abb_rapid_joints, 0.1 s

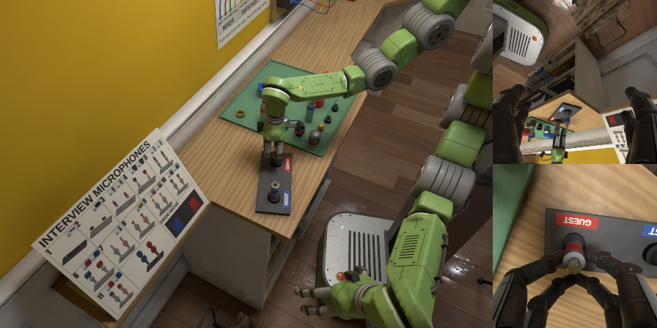R joints -28 16 18 59 142 115 66, 504 25 73, 0 0 -100, -24 97 0, 18, tips 18 -18 145, 18 17 146, -18 6 146, -18 -4 146. L joints 69 -7 58 50 134 162 -101, 303 503 181, 26 -43 -87, 85 52 0, 126, tips 18 74 147, 18 -74 147, -18 -74 147, -18 74 147. Torso joints 835. Base. Camera 435 830 946, 12 -64 -76, -98 -20 0
T_ROB_R: MoveAbsJ [-27.7,16.2,18.1,59.3,141.9,114.8,65.9], vmax, fine, tool0;
T_ROB_R: g_MoveTo 18.4;
T_ROB_R: Set_thumb [17.7,-17.6,145.4];
T_ROB_R: Set_index [18.4,16.8,145.8];
T_ROB_R: Set_middle [-18.4,5.7,146.0];
T_ROB_R: Set_ring [-18.4,-4.3,146.0];
T_ROB_L: MoveAbsJ [69.2,-7.0,58.1,50.0,134.2,162.1,-101.1], vmax, fine, tool0;
T_ROB_L: g_MoveTo 126.1;
T_ROB_L: Set_thumb [18.4,74.0,146.6];
T_ROB_L: Set_index [18.4,-74.1,146.5];
T_ROB_L: Set_middle [-18.4,-74.1,146.5];
T_ROB_L: Set_ring [-18.4,74.1,146.5];
Set_torso [835.0];
Set_base [0.0,0.0,0.0];

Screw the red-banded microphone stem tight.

T_ROB_R: MoveAbsJ [-27.3,16.5,17.3,59.9,141.9,114.8,75.5], vmax, fine, tool0;
T_ROB_R: g_MoveTo 4.0;
T_ROB_R: Set_thumb [17.8,-1.2,138.4];
T_ROB_R: Set_index [19.4,-8.5,134.8];
T_ROB_R: Set_middle [-18.4,-19.8,130.8];
T_ROB_R: Set_ring [-18.4,20.6,130.9];
T_ROB_L: MoveAbsJ [69.2,-6.9,58.0,50.0,134.2,162.1,-101.0], vmax, fine, tool0;
Set_base [0.1,0.1,0.0];
